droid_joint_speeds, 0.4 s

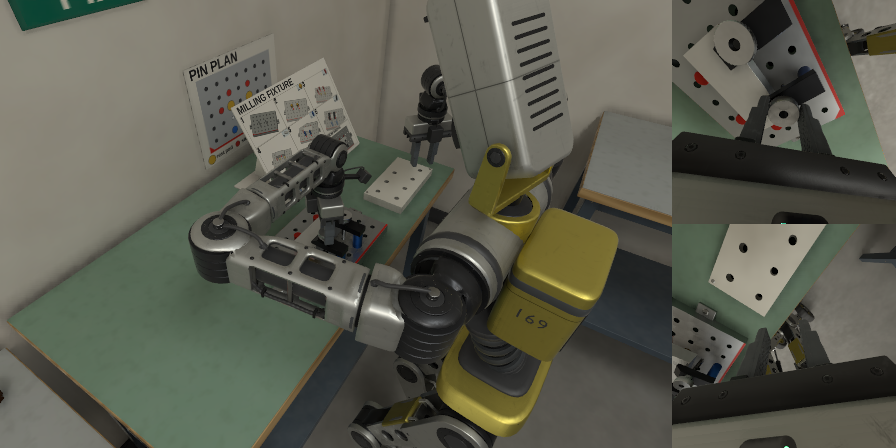R joints 95 81 -79 130 -79 102 -94, 311 -312 158, 0 0 -100, -60 -80 0, 36. L joints 94 20 -90 108 94 -91 137, 366 19 111, 0 0 -100, -76 65 0, 35. Torso joints 403. Base. Camera -36 541 740, 43 -60 -67, -80 -60 2

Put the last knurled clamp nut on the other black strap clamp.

[0.00, 0.00, 0.00, -0.01, 0.01, 0.01, 0.00, 0.67, -0.07, 0.00, 0.07, -0.01, -0.04, -0.07, -2.18, 0.77, -0.003, 0.000, 0.000, 0.000]
